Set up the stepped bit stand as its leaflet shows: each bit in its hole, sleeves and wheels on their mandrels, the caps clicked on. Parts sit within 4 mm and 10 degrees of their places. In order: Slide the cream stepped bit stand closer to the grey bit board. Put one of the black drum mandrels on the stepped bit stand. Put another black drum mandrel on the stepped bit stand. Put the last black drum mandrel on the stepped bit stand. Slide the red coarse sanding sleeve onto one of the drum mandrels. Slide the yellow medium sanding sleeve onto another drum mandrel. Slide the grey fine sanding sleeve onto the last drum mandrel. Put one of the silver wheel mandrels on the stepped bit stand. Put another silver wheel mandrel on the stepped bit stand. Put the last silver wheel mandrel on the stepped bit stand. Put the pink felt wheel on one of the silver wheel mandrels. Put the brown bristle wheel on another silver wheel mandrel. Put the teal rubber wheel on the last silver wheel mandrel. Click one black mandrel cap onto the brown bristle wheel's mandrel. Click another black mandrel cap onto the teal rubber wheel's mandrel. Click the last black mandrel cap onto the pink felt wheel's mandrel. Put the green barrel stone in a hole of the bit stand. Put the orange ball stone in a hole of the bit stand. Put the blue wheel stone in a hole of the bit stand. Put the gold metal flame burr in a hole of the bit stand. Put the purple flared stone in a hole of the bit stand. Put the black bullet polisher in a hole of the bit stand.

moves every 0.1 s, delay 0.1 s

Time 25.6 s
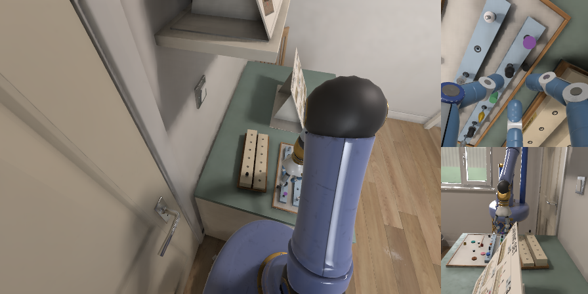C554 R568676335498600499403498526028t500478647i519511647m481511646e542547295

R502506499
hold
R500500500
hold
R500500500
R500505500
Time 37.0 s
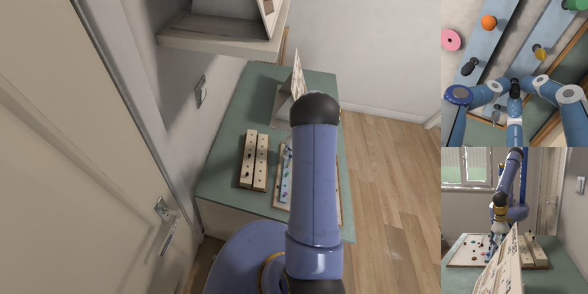C554 R580685371498600500404498526010t500488646i512507646m488507647e547569317

Rt500501499i498499498m502498498
Rt500504497i494497496m506496496
Rt500505497i493496496m507496496
R500499500i494497497m506497497
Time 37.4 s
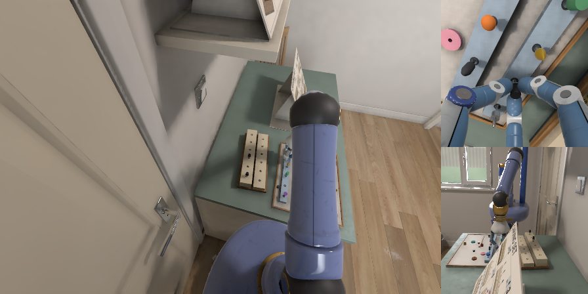C554 R580685371498600499404498526008t500489646i511506646m489506646e547569317

R500496500t500504498e496499500
R500492500
R500487499
R500483500
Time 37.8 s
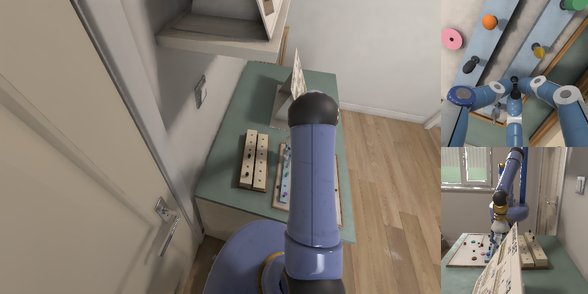C554 R580683371498600499404498526008t500489646i511506646m489506646e546568316

R500480500
R500481499
R500488500
hold
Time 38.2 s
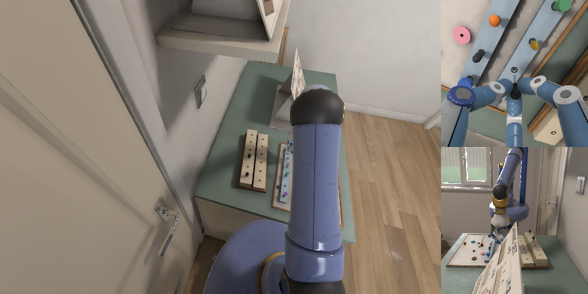C554 R580675371498600500404498526008t500489646i511506646m489506646e546564313

hold
hold
R497494501
R491488504
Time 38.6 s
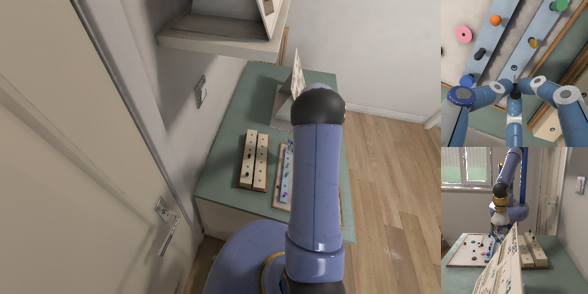C554 R580674371498600499404498526008t500489646i511506646m489506646e545563313

R480486509500499500500
R469486514500498501500
R461488517500497501500e481501500
R457490519500497501500e478504501
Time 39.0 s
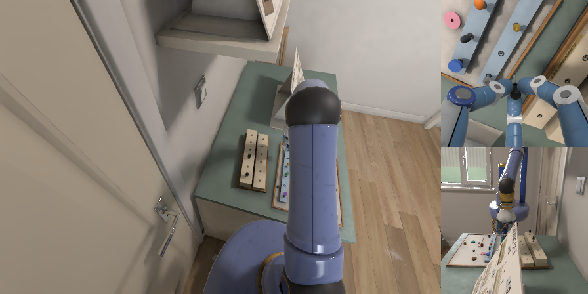C554 R569668375497600500403497525008t500489646i511506646m489506646e539562312

R454492520500497501500
R455493519500497501500
R456497519500497501500
R459502518500497501500
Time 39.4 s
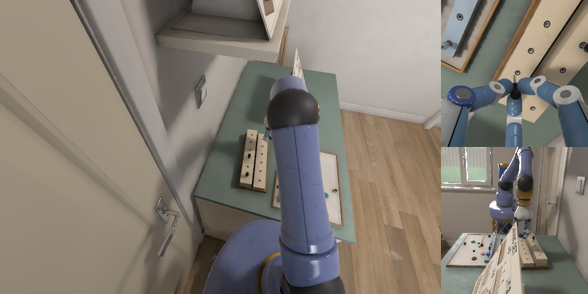C554 R549665384496600499402497520008t500489646i511506646m489506646e531566313

R468507514501498501500
R479511509501499501500
R490511505
R497510502
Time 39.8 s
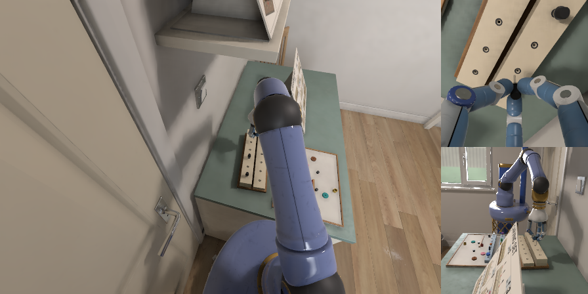C554 R537668389496600499402496517008t500489646i511506646m489506646e527571316

R500507500
R500505499
hold
hold
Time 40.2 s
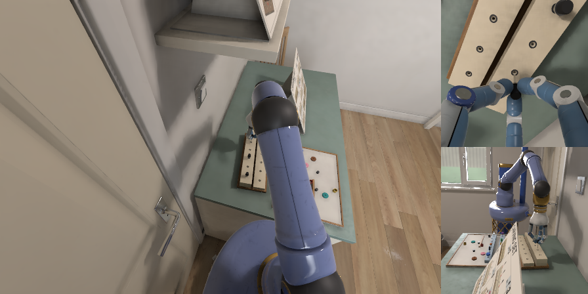C554 R536671390495600500402496517008t500489646i511506646m489506646e527572317

hold
R500501500
R500504500
R500505500
R500504500e497503501
